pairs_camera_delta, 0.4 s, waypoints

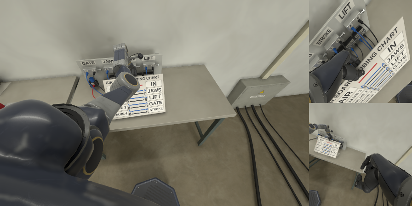R 584 139 197, -39 38 84, -7 -92 39, 10, tips 18 30 106, 17 65 108, 7 44 74, -10 40 66, -21 39 59. L -145 -160 860, 6 88 46, -12 47 -88, 0, tips 15 -40 124, 22 -54 124, 5 -50 125, -11 -47 118, -27 -51 110. Base. Head 28 52. Camera 1675, 0 -61 -79

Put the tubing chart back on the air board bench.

R: position x=+0 y=-2 z=+1 rotation rx=-0.1 ry=+0.0 rz=+0.0 grip=-1 thumb thumb_x=+0 thumb_y=+0 thumb_z=+0 index index_x=+0 index_y=-1 index_z=+0 middle middle_x=+0 middle_y=+0 middle_z=+0 ring ring_x=+0 ring_y=+0 ring_z=+0 little little_x=+0 little_y=+0 little_z=-1 | L: position x=+0 y=-1 z=+2 rotation rx=+0.0 ry=-0.1 rz=+0.0 thumb thumb_x=-1 thumb_y=-35 thumb_z=-19 index index_x=-3 index_y=+21 index_z=-11 middle middle_x=+0 middle_y=+8 middle_z=-5 ring ring_x=+0 ring_y=+4 ring_z=-3 little little_x=+0 little_y=-1 little_z=+0 | base forward=+0 left=+0 turn_left=+0.0
